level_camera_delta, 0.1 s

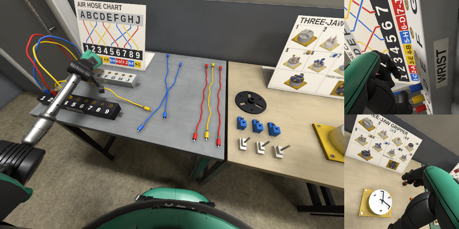R 519 51 127, 0 100 1, 58 -1 82, 96, tips 15 -12 123, 21 106 124, 4 106 125, -13 107 122, -28 104 102. L -426 396 589, -75 44 49, -53 4 -85, 14, tips 17 -27 106, 17 -68 107, 6 -43 73, -10 -41 63, -22 -40 58. Base. Head 5 48. Camera 474, -1 82 58, 100 1 0

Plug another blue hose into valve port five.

R500500500 L513483492499500499500t500500500i500500500m500500500r500500502l500500501 B500500500 E500500
